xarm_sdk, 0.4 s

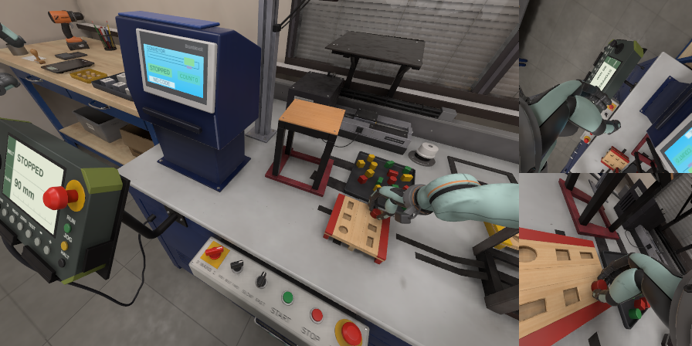R 448 -417 47, 0 0 -100, 100 -7 0, 15, tips 13 25 104, 20 53 105, 6 53 105. L 487 201 420, 52 -59 -62, 41 -46 79, 30, tips 13 -18 104, 20 -61 105, 6 -61 105. Base. Head -12 32. Camera 194 -19 494, 70 -17 -69, -20 -98 4
right.set_servo_cartesian([447.8, -417.2, 47.2, -179.9, 0.0, 86.2])
right.set_gripper_position(161)
right.move_thumb(13.0, 25.0, 104.1)
right.move_index(19.9, 52.6, 104.7)
right.move_middle(5.7, 53.0, 105.0)
left.set_servo_cartesian([486.5, 201.2, 420.2, 128.1, 0.2, 41.4])
left.set_gripper_position(319)
left.move_thumb(12.9, -18.1, 104.4)
left.move_index(19.9, -60.8, 105.1)
left.move_middle(5.7, -61.0, 105.0)
base.move(0.0, 0.0, 0.0)
head.move(-11.5, 31.6)

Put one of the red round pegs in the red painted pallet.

right.set_servo_cartesian([447.7, -417.3, 47.7, -179.9, 0.0, 86.2])
right.set_gripper_position(154)
right.move_thumb(13.5, 24.3, 104.1)
right.move_index(20.0, 52.8, 104.9)
left.set_servo_cartesian([486.3, 201.2, 420.2, 128.2, 0.3, 41.4])
left.set_gripper_position(321)
left.move_thumb(12.7, -18.1, 104.7)
left.move_index(19.9, -60.7, 105.1)
base.move(0.1, 0.1, 0.0)
